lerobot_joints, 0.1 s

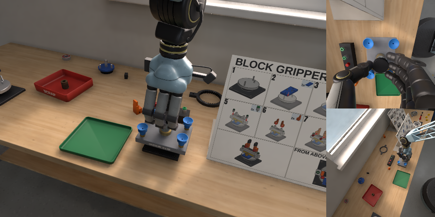R joints -25 35 -33 106 26 47 161, 700 1 122, 0 1 -100, -100 5 0, 39, tips 0 -32 175, 30 22 177, 0 30 178, -30 24 177. Torso joints 505. Camera 283 -93 473, 77 19 -61, 29 -96 6
{"j1.pos": -24.9, "j2.pos": 34.5, "j3.pos": -32.9, "j4.pos": 105.9, "j5.pos": 25.6, "j6.pos": 46.9, "j7.pos": 161.5, "grip.pos": 25, "thumb_x.pos": 0.0, "thumb_y.pos": -31.8, "thumb_z.pos": 175.4, "index_x.pos": 30.3, "index_y.pos": 22.2, "index_z.pos": 176.6, "middle_x.pos": 0.0, "middle_y.pos": 30.2, "middle_z.pos": 178.0, "ring_x.pos": -30.3, "ring_y.pos": 23.9, "ring_z.pos": 177.1, "t1.pos": 504.7}

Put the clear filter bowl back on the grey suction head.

{"j1.pos": -24.6, "j2.pos": 34.6, "j3.pos": -32.8, "j4.pos": 106.3, "j5.pos": 25.8, "j6.pos": 46.4, "j7.pos": 161.1, "grip.pos": 16, "thumb_x.pos": 0.0, "thumb_y.pos": -30.8, "thumb_z.pos": 175.3, "index_x.pos": 30.3, "index_y.pos": 22.1, "index_z.pos": 176.6, "middle_x.pos": 0.0, "middle_y.pos": 29.2, "middle_z.pos": 178.0, "ring_x.pos": -30.3, "ring_y.pos": 24.6, "ring_z.pos": 177.2, "t1.pos": 504.7}
